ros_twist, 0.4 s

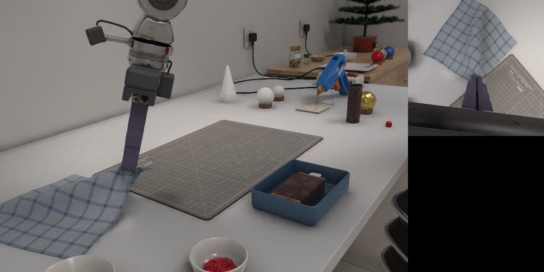R 842 59 71, 27 -1 -96, -6 -100 0, 2. Camera 770 669 314, -9 -94 -32, -99 11 -5

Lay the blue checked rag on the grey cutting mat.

twist: {linear: {x: -0.079, y: -0.182, z: -0.004}, angular: {x: -0.01, y: 0.04, z: 0.11}}
gripper: {position: 0.000}
